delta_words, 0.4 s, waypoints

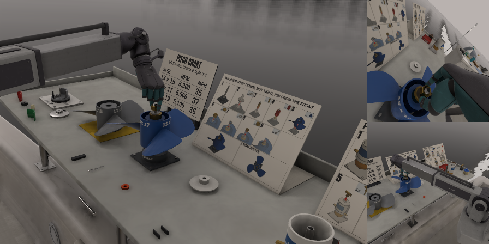R -79 446 1176, 0 100 -1, 52 -1 -86, 8, tips 15 27 122, 17 69 123, 7 33 70, -8 28 65, -17 31 56. Base. Camera 1470, 1 39 92, 100 -4 0

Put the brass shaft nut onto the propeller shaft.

R down 1 near 1 ccw 47 tipleft 1 open 8t500495500i499505500m500501508r500501507l499500507 B500500500
